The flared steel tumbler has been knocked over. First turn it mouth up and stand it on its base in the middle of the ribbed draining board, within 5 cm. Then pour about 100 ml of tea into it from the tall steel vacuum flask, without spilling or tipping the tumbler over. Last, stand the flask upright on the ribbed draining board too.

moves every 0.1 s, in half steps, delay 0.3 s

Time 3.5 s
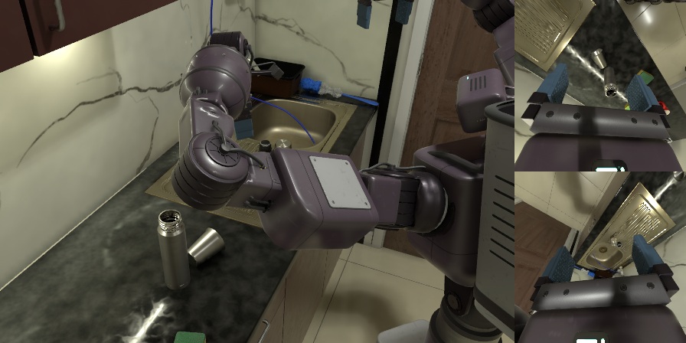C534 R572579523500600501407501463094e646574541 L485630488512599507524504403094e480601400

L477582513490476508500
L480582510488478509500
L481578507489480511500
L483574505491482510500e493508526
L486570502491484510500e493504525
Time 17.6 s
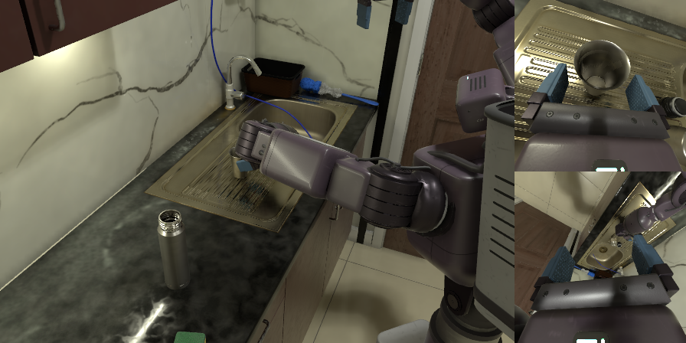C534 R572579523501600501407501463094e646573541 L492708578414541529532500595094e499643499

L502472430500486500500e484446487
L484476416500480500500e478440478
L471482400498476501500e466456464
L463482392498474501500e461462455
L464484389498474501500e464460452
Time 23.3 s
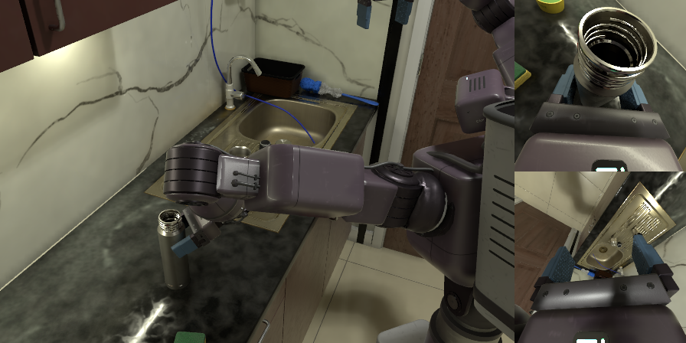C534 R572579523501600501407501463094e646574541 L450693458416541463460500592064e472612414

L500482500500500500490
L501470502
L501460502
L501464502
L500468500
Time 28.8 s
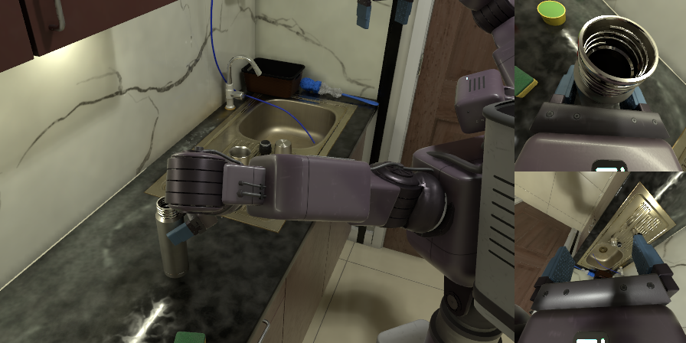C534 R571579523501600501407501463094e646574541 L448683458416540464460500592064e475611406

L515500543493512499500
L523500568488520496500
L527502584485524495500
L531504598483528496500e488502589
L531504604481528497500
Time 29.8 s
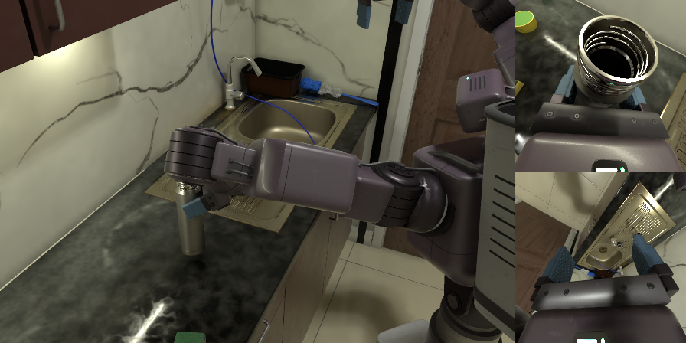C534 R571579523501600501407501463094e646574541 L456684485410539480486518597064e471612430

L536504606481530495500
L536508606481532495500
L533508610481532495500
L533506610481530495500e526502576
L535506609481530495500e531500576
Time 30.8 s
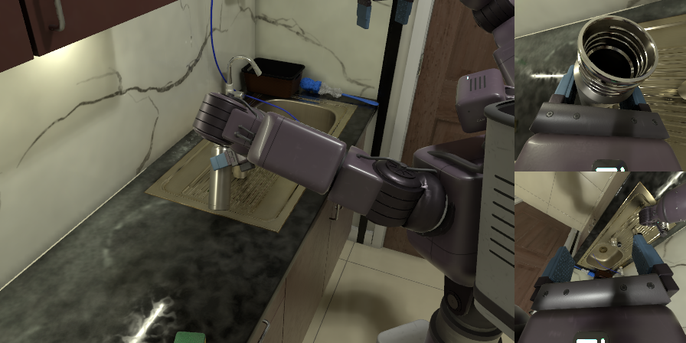C534 R571579523501600501407501464094e646573541 L473687541413548515541549577064e482614475

L511518528465508505500e532508548
L508520514464504508500e528516543
L506522509462502509500e530516542
L506522509464500508500
L505518507467500509500
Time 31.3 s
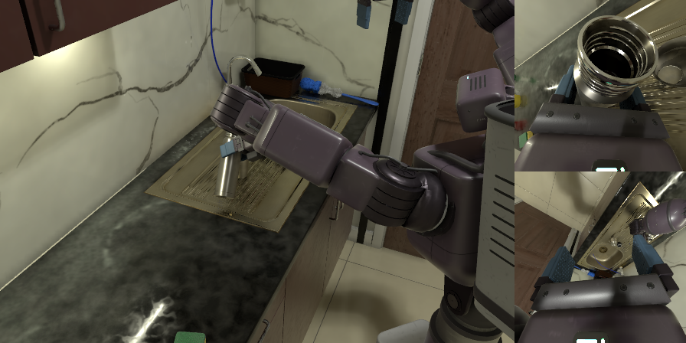C534 R571579523501600501407501463094e646574541 L478691555415551513549567556064e490617487

L503518503473500509500
L503516503479500506500
L501508502488500503500
L503500501494500500500
hold
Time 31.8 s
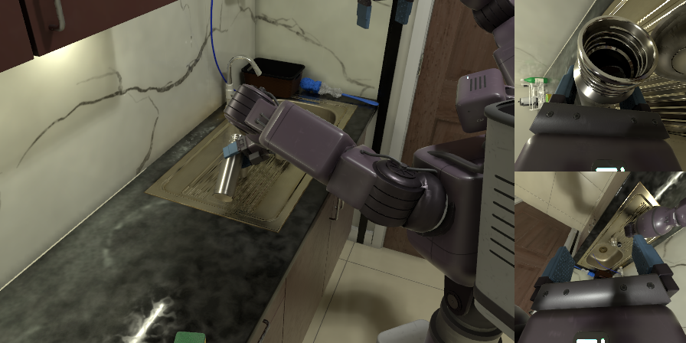C534 R571579523501600501407501463094e646573541 L479696556412547500544583535064e496622495

hold
hold
hold
hold
hold
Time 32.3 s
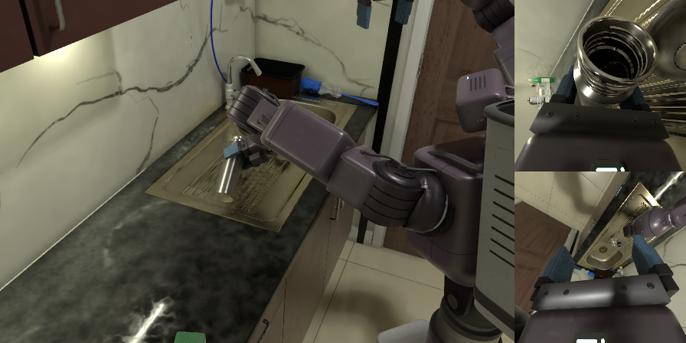C534 R571579523501600501407501463094e646573541 L479696557412547498544584532064e496622496

hold
hold
hold
L497496499487500505500
L493492499475500508500
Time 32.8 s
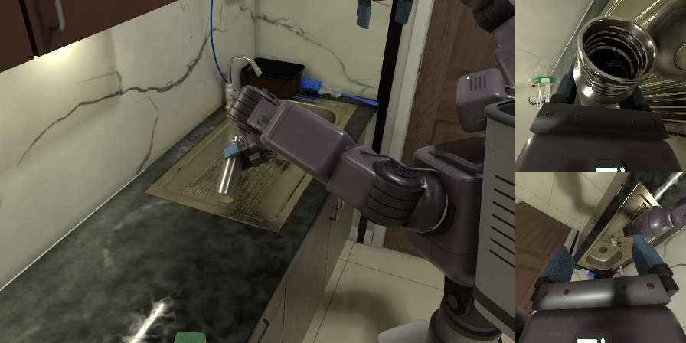C534 R571579523501600501407501463094e646573541 L479696557412547498544584532064e496622496

L496490500469500508500
L501488502473500507500
L503490501479498506500
L502490499484500504500
L500492500488500503500
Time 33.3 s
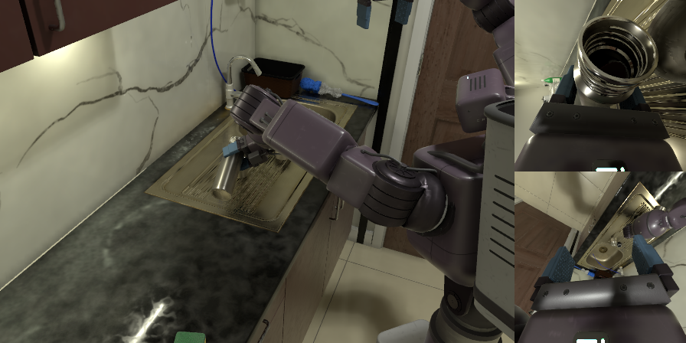C534 R571579523501600501407501463094e646574541 L478695557410542491540590518064e499623499

L500492500493500503500
L500494500494500502500
L500496500494500502500
L500496500
L500496500496500501500
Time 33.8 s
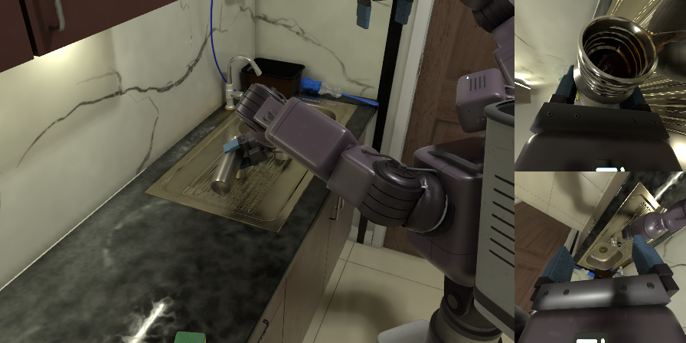C534 R571579523501600501407501463094e646573541 L478693557409539486538592509064e501623500

L500496500496500501500
L500496500496500501500
L502498499496500501500
hold
L502496499496500501500
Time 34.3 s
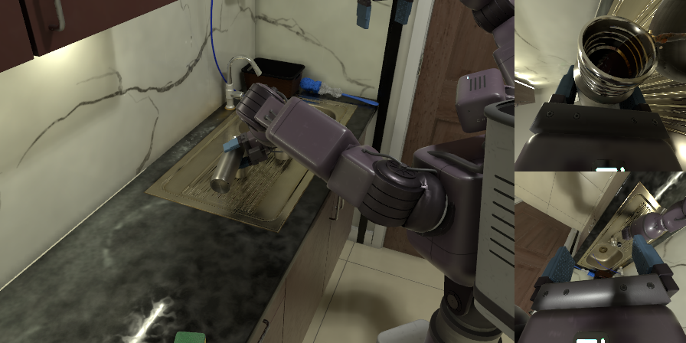C534 R571579523501600501407501463094e646574541 L478693557408537485537593507064e501623501

hold
hold
L502496499
L502496499496500500500
L500496500
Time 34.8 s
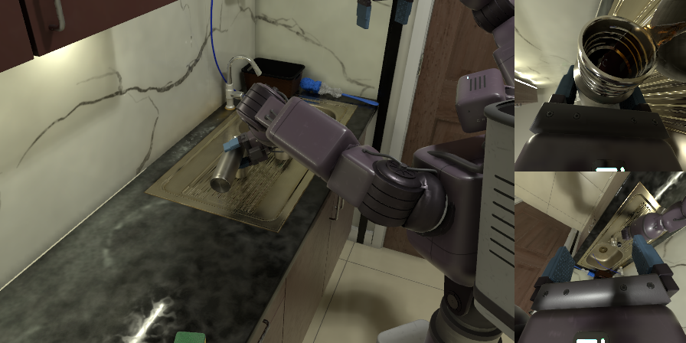C534 R571579523501600501407501463094e646574541 L478692557408537485536593505064e502623501

L500498500498500501500
hold
hold
L500498500
hold
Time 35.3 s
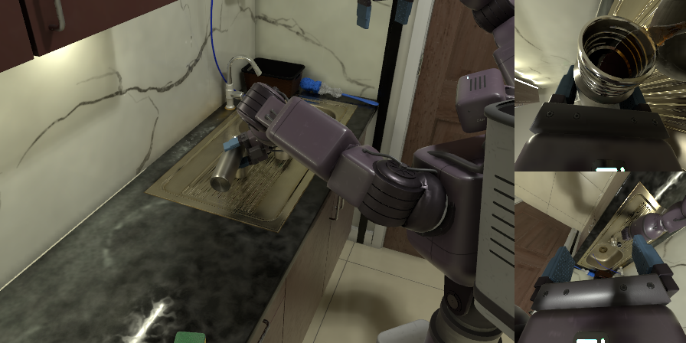C534 R571579523501600501407501463094e646573541 L478692557408537484537593504064e502622501

hold
hold
hold
hold
hold
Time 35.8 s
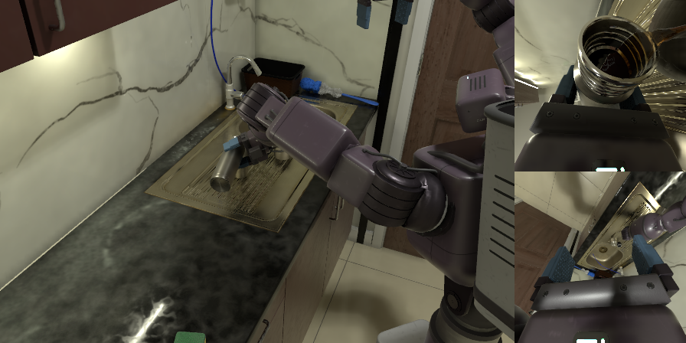C534 R571579523501600501407501463094e646574541 L478692557408537484537593504064e502623501

hold
L504496500
L505496502
L505496502
L503498501498500501500
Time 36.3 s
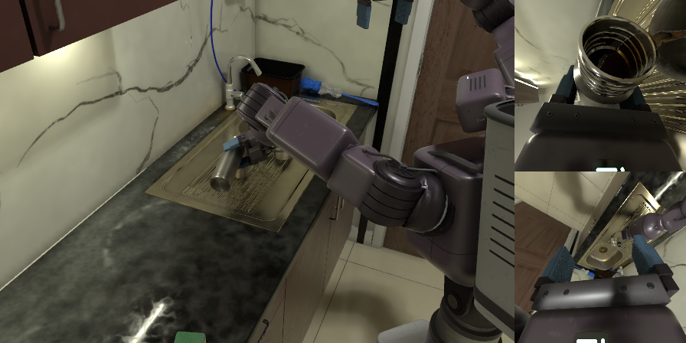C534 R571579523501600501407501463094e646574541 L478692557408537484537593504064e502623501

hold
hold
hold
hold
hold
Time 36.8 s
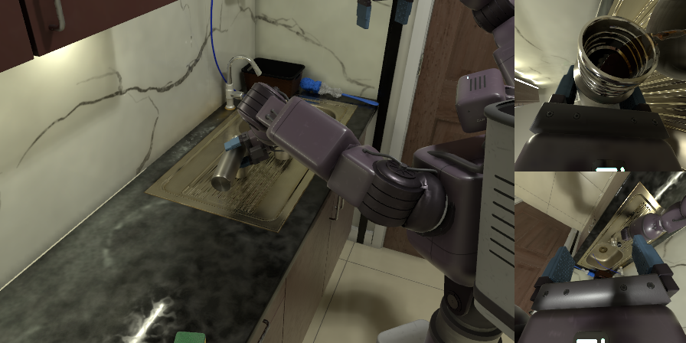C534 R571579523501600501407501463094e646574541 L479692558408537484536593504064e502623501

L499498498
hold
hold
hold
L502496499
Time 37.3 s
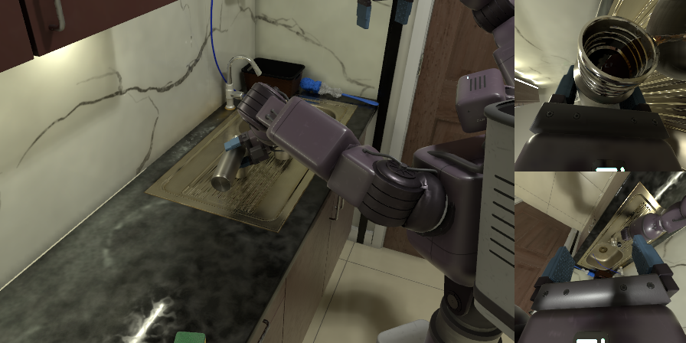C534 R571579523501600501407501463094e646574541 L478692557408537484536593504064e502623501

L503494501
L501492502496502501500
hold
L500496500
hold
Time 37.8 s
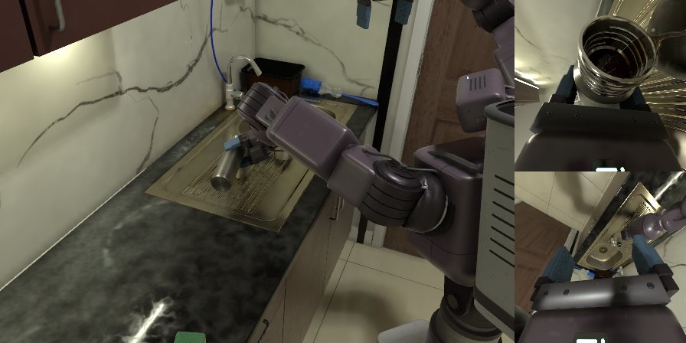C534 R571579523501600501407501463094e646574541 L479692557408537484536593504064e502622501

hold
hold
hold
hold
L502498499500500500500
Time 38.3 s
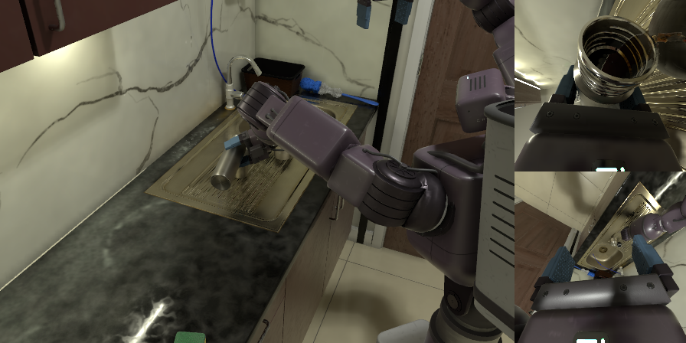C534 R571579523501600501407501463094e646574541 L478691558408536485536593502064e502622501

L502504499509500496500
L501510497519500494500
L499514496527498493500
L500514496529500493500
L501506497526500494500
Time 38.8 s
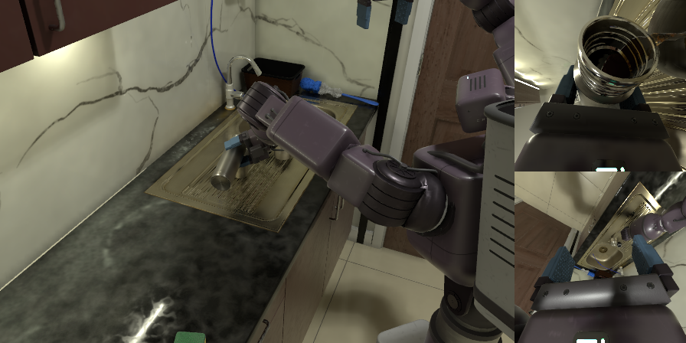C534 R571579523501600501407501463094e646574541 L479692558409538486538592507064e501622500

L501500497522500496500
L500494496522500496500
L500490494526500494500
L499482492531500492500
L497478493535500490500
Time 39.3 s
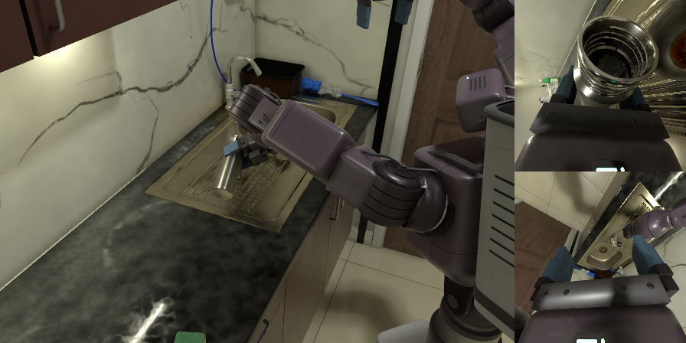C534 R571579523501600501407501463094e646574541 L478695557411545495542587527064e497622496

L498474490536500492500
L496474491534500493500
L495474493534498493500e477480464
L491478495534496493500e478488466
L487482501535494495500e483494473
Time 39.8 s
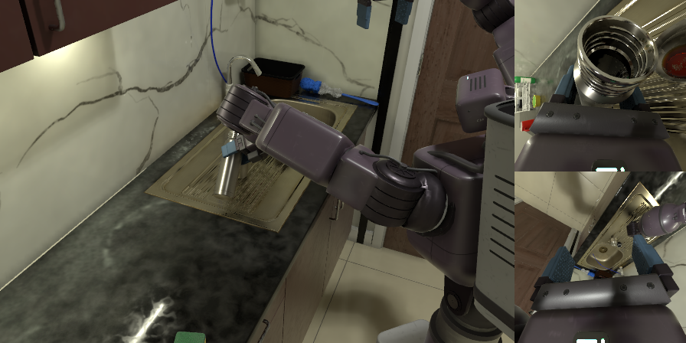C534 R571579523501600501407501463094e646574541 L478691554415551511548570552064e489617486

L481488507535492495500e485502480
L476492516535490495500e490506487
L470494521533488496500e493512492
L467494524533486497500e497512499
L468496523533486497500
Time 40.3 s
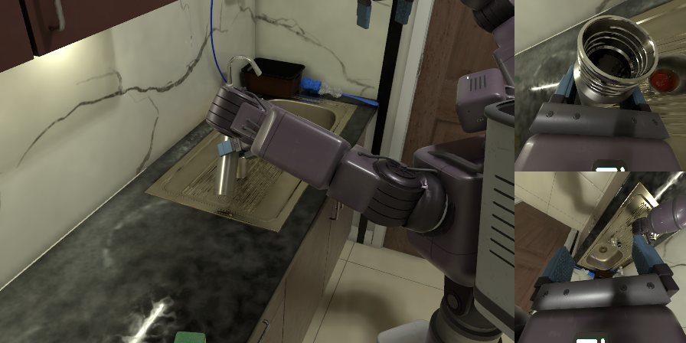C534 R571579523501600501407501463094e646574541 L475687555417550523549547573064e485616480

L469496525533486497500
L467496524533486497500
L470500521532486498500
L474504517527488498500
L483510516521492498500
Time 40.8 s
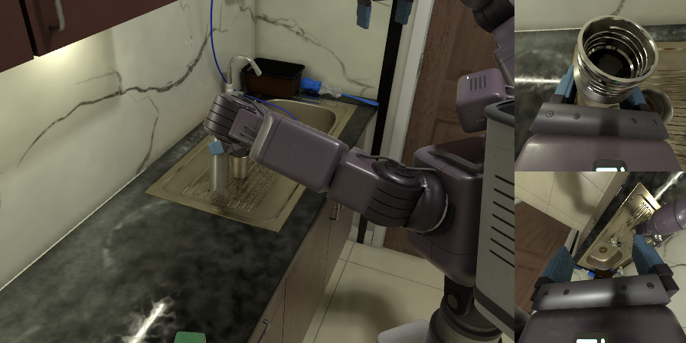C534 R571579523501600501407501463094e646573541 L467687562415545527540521589064e484621480

L487514512514494499500
L494516507508496499500
L499514503
hold
hold
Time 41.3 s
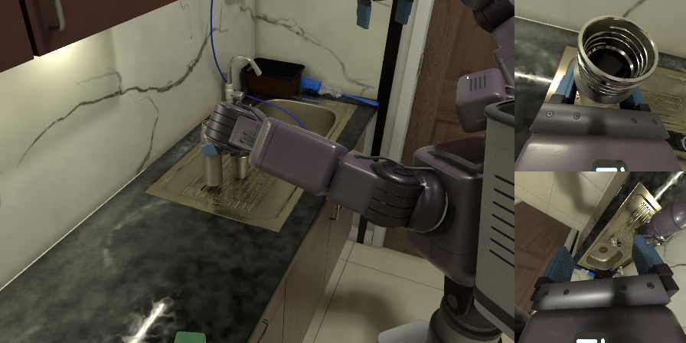C534 R571579523501600501407501463094e646573541 L461690566413541529532502595064e484626482

hold
L499498498502500499500
hold
L500500500
hold
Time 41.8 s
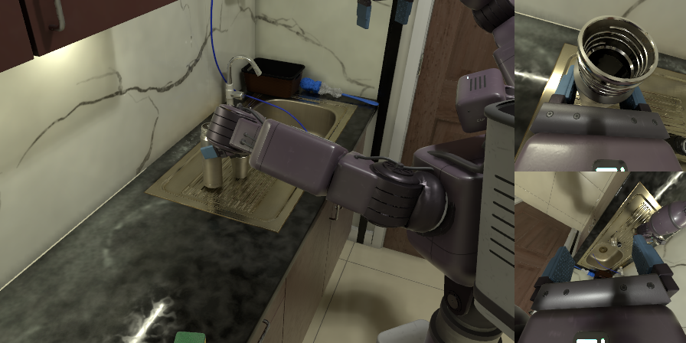C534 R571579523501600501407501463094e646573541 L461692566413541529532501595064e484627482

L502498499
hold
hold
hold
L500502500
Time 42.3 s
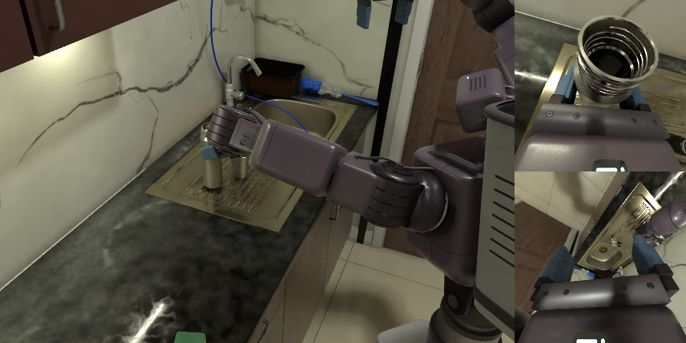C534 R571579523501600501407501463094e646573541 L461692566414541529532500595064e484627482

L500506500
L500508500
L502510499
L502510499
L502510499
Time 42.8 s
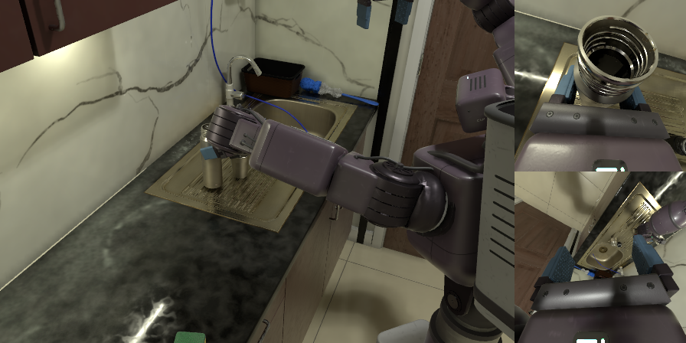C534 R571579523501600501407501463094e646573541 L461693566414541529532500595064e484627482

L500498500
hold
hold
hold
hold
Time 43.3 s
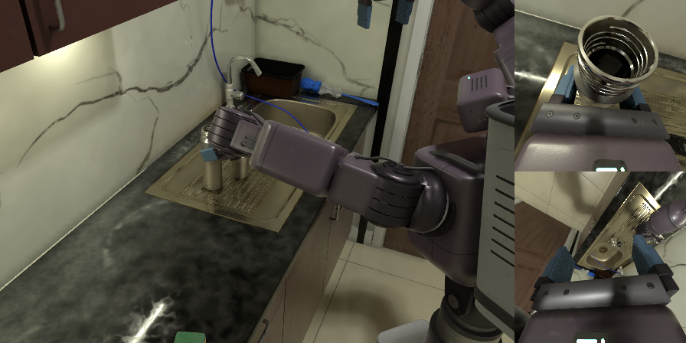C534 R572579522500600501407501463094e646573541 L461694566413540529532500595064e485628482

hold
L500500500500500500530
hold
hold
hold
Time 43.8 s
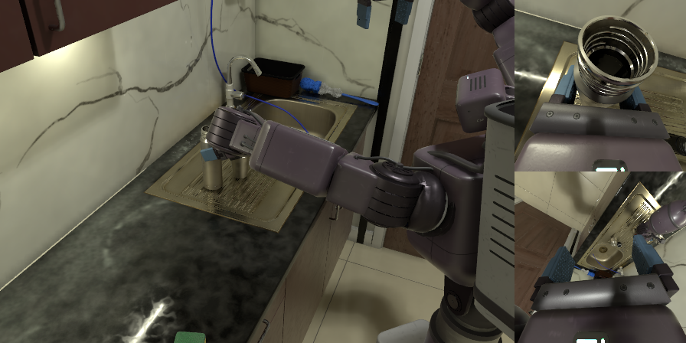C534 R571579523501600501407501463094e646573541 L461694566413541529532501595064e484628482

hold
hold
hold
hold
L508494499
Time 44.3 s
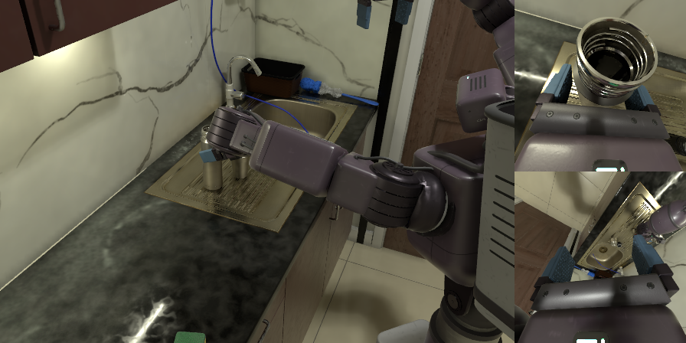C534 R572579523501600501407501463094e646573541 L461694566413541529532500595094e484628482

L519486494
L535476490
L545468484
L553462481
L559458481
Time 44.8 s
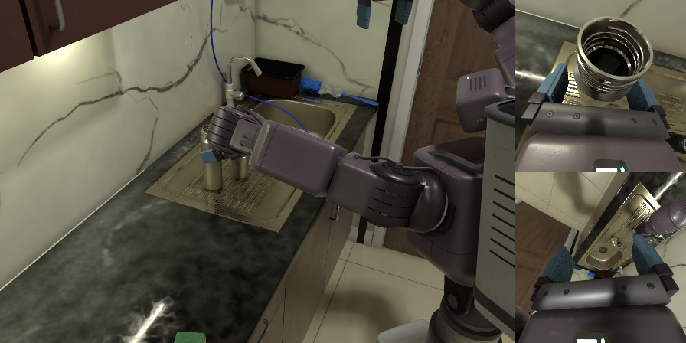C534 R571579523501600501407501463094e646573541 L464692566413541529532500595094e484626482

L562458482
L559462481
L549468482e504474500
L540474486
L527480491
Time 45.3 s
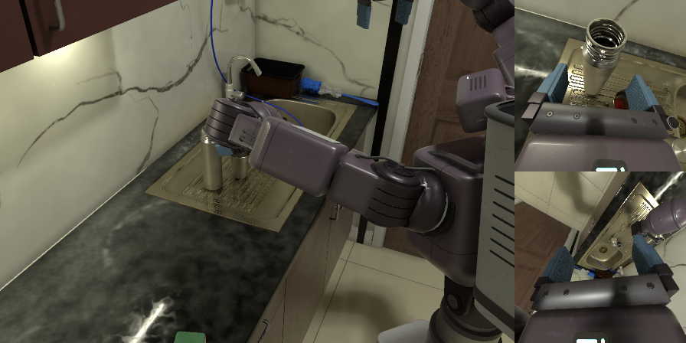C534 R572579523501600501407501463094e646573541 L478682561414541529532500595094e484620480

hold
hold
hold
hold
hold
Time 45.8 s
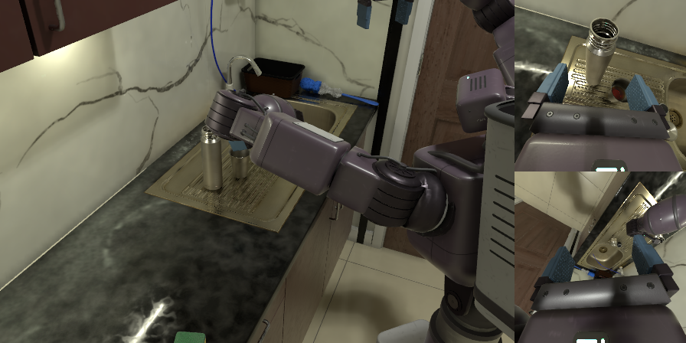C534 R572579523501600501407501463094e646574541 L485677558414541529532500595094e485617480

hold
hold
hold
hold
hold
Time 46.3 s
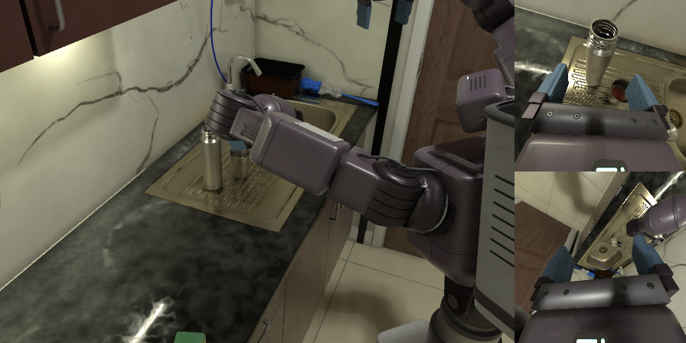C534 R571579523501600501407501463094e646574541 L485677558413541529532500595094e485617480

hold
hold
hold
hold
hold
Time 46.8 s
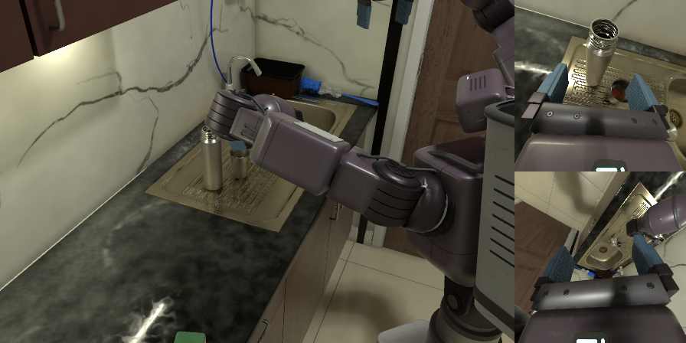C534 R571579523501600501407501463094e646574541 L485677558413541529532500595094e485617480

hold
hold
hold
hold
hold
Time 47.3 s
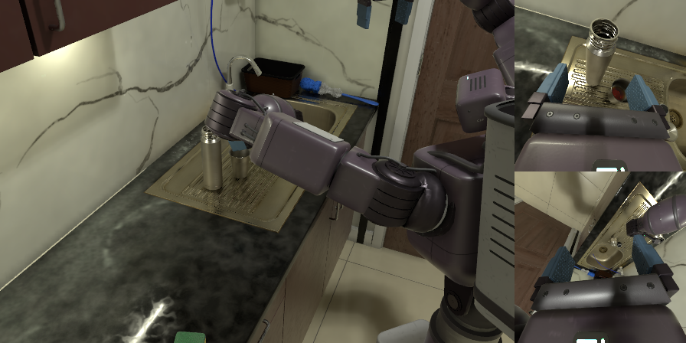C534 R572579523501600501407501463094e646574541 L485677558413541529532500595094e485617480

done
